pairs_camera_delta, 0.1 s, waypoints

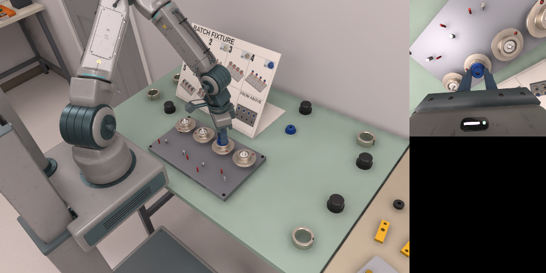R 57 1 1123, 12 72 68, -23 -65 72, 28. Base. Camera 850, -12 -72 -68

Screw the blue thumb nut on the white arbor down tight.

position x=-1 y=+0 z=+0 rotation rx=-0.5 ry=-0.2 rz=-0.4 grip=+13 | base forward=+0 left=+0 turn_left=+0.0
